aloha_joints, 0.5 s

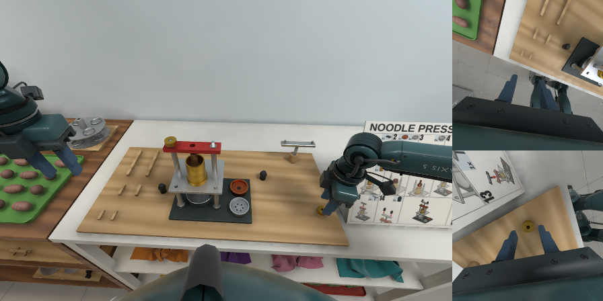R joints 86 71 -107 116 -100 71 -21, 377 -323 60, 0 1 -100, -92 39 0, 44. L joints 114 68 -105 114 101 -93 47, 401 311 243, 1 0 -100, 3 -100 0, 42. Torso joints 405. Base. Camera 112 -7 539, 73 -7 -68, -9 -100 0
[1.984, 1.185, -1.824, 1.990, 1.755, -1.625, 0.819, 0.38, 1.499, 1.241, -1.872, 2.018, -1.753, 1.247, -0.362, 0.40, 0.405, 0.000, 0.000, 0.000]

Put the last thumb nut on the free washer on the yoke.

[1.984, 1.186, -1.824, 1.991, 1.755, -1.625, 0.819, 0.38, 1.437, 1.207, -1.894, 1.979, -1.806, 1.186, -0.345, 0.40, 0.405, 0.000, 0.000, 0.000]
